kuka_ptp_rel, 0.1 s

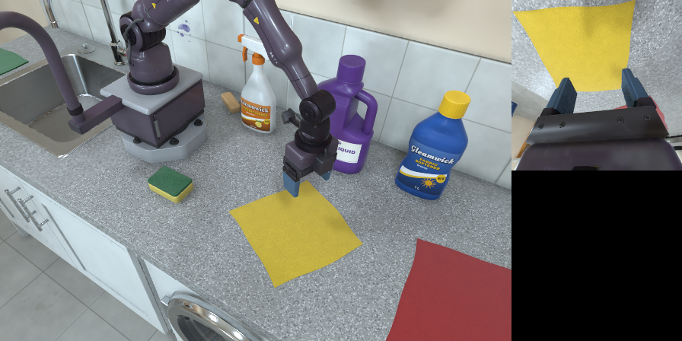R joints 3 48 -5 87 5 46 13, 470 -52 120, -1 0 -100, 39 92 0, 74. Camera 669 -555 671, -39 60 -70, 84 54 -1

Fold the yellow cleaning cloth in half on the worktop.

PTP_REL {A1 1.05, A2 2.85, A3 -0.22, A4 -1.83, A5 0.53, A6 -0.89, A7 0.33}
